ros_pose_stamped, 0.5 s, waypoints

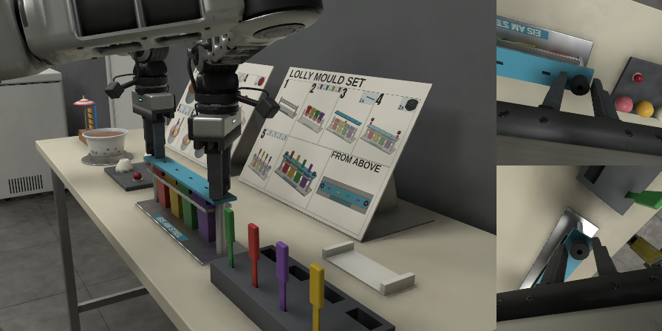R 395 -108 120, 0 0 -100, -71 -70 0, 37. L 408 181 118, 0 0 -100, 3 100 0, 37. Base. Camera 12 -775 374, 53 80 -27, 84 -55 -1
right_pose: {position: {x: 0.3947, y: -0.1076, z: 0.1200}, orientation: {x: 0.922, y: -0.387, z: -0.001, w: 0.002}}
right_gripper: {position: 0.0370}
left_pose: {position: {x: 0.4083, y: 0.1810, z: 0.1182}, orientation: {x: 0.015, y: 1.000, z: 0.000, w: 0.001}}
left_gripper: {position: 0.0370}
base: {forward: 0.0000, left: 0.0000, turn_left: 0.000}

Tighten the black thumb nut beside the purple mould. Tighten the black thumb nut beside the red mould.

right_pose: {position: {x: 0.3952, y: -0.1077, z: 0.1197}, orientation: {x: 0.988, y: 0.154, z: 0.001, w: 0.001}}
left_pose: {position: {x: 0.4085, y: 0.1807, z: 0.1188}, orientation: {x: -0.512, y: 0.859, z: 0.001, w: 0.001}}
base: {forward: -0.0003, left: 0.0001, turn_left: 0.001}
